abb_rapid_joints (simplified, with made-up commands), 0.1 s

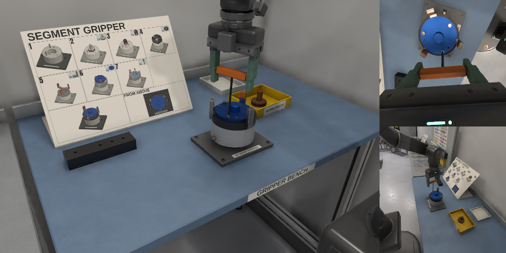R joints -29 19 92 0 69 100, 452 143 194, 0 0 -100, -94 -33 0, 79. Torso joints 438. Base. Camera -38 579 459, 72 -48 -51, -55 -84 1
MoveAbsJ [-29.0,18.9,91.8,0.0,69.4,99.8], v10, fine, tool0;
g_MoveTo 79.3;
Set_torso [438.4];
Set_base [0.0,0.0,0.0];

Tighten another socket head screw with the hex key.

MoveAbsJ [-29.0,19.0,91.9,0.0,69.2,109.8], v10, fine, tool0;
g_MoveTo 69.5;
Set_base [-0.1,0.0,0.0];
